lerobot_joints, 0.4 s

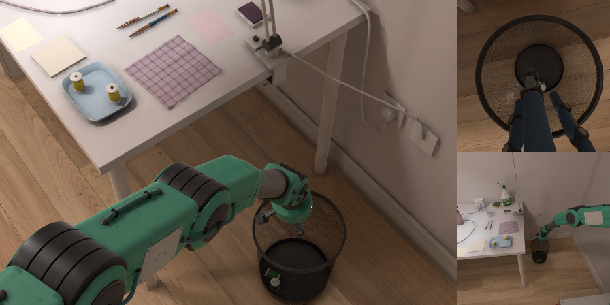R joints -20 100 13 31 0 21 -11, 901 311 337, 25 9 -96, 51 -86 5, 56. Torso joints 155. Camera 260 -330 1935, 32 48 -82, 80 -59 -3
{"j1.pos": -19.6, "j2.pos": 100.0, "j3.pos": 13.0, "j4.pos": 30.7, "j5.pos": 0.0, "j6.pos": 20.6, "j7.pos": -11.4, "grip.pos": 44, "t1.pos": 154.8}

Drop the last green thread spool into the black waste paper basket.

{"j1.pos": -19.6, "j2.pos": 95.0, "j3.pos": 14.3, "j4.pos": 34.4, "j5.pos": -0.3, "j6.pos": 23.1, "j7.pos": -11.2, "grip.pos": 75, "t1.pos": 154.9}
